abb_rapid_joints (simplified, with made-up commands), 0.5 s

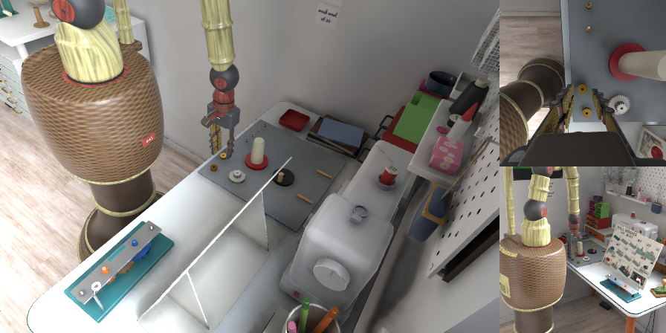R joints -19 16 51 105 3 8 -70, 403 131 802, 1 1 -100, 100 -6 0, 38. Torso joints 287. Base. Camera 821 -559 1542, -29 64 -71, 87 49 8
MoveAbsJ [-18.9,15.9,50.7,104.5,2.9,8.2,-70.4], v10, fine, tool0;
g_MoveTo 38.4;
Set_torso [286.8];
Set_base [0.0,0.0,0.0];

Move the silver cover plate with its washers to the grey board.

MoveAbsJ [-3.4,9.5,49.3,110.0,1.8,10.7,-84.8], v300, fine, tool0;
g_MoveTo 66.4;
